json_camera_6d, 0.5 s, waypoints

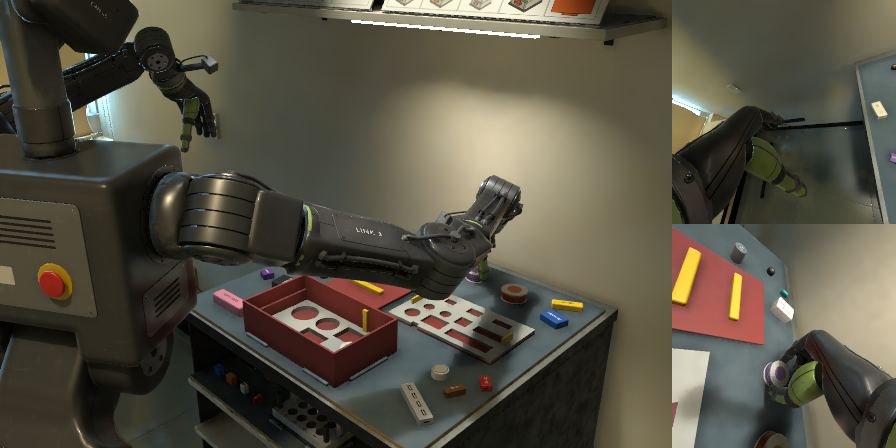R 288 91 1353, 18 89 42, -23 -37 90, 25, tips 15 18 125, 15 72 126, 6 44 74, -10 40 66, -21 39 60. L -287 -177 1375, 2 92 38, -28 37 -89, 96, tips 15 12 123, 21 -106 124, 4 -106 125, -13 -107 122, -28 -104 102. Base. Camera 640, -2 -92 -38
{"right": {"position": [0.288, 0.091, 1.353], "rotation": [-0.956, 0.259, -0.135, -0.228, -0.374, 0.899], "gripper": 0.025, "thumb": [0.015, 0.018, 0.125], "index": [0.015, 0.072, 0.126], "middle": [0.006, 0.044, 0.074], "ring": [-0.010, 0.040, 0.066], "little": [-0.021, 0.039, 0.060]}, "left": {"position": [-0.287, -0.177, 1.375], "rotation": [0.961, 0.091, -0.261, -0.276, 0.372, -0.886], "gripper": 0.096, "thumb": [0.015, 0.012, 0.123], "index": [0.021, -0.106, 0.124], "middle": [0.004, -0.106, 0.125], "ring": [-0.013, -0.107, 0.122], "little": [-0.028, -0.104, 0.102]}, "base": [0.000, 0.000, 0.000]}

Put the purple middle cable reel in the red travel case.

{"right": {"position": [0.245, 0.065, 1.314], "rotation": [-0.926, 0.301, -0.228, -0.332, -0.361, 0.872], "gripper": 0.008, "thumb": [0.016, 0.032, 0.122], "index": [0.017, 0.058, 0.123], "middle": [0.006, 0.044, 0.069], "ring": [-0.010, 0.040, 0.061], "little": [-0.020, 0.039, 0.055]}, "left": {"position": [-0.287, -0.177, 1.374], "rotation": [0.961, 0.092, -0.261, -0.276, 0.371, -0.887], "gripper": 0.096, "thumb": [0.015, 0.012, 0.123], "index": [0.021, -0.106, 0.124], "middle": [0.004, -0.106, 0.125], "ring": [-0.013, -0.107, 0.122], "little": [-0.028, -0.104, 0.102]}, "base": [0.000, 0.000, 0.000]}
